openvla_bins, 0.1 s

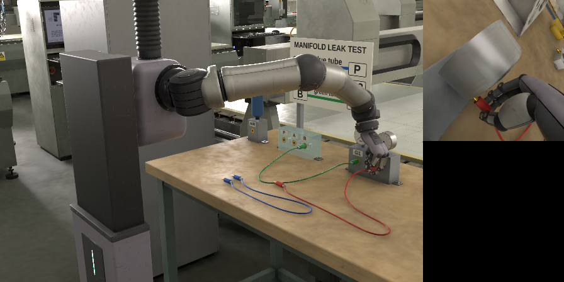R 465 82 1481, -15 86 50, 53 49 -69, 7, tips 12 28 104, 19 49 105, 4 47 105, -8 37 47. Base. Camera 569, -4 -96 -29

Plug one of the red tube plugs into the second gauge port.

128 128 128 128 128 128 0 128 128 128 128 128 128 128 128 128 128 128 128 128 128 128
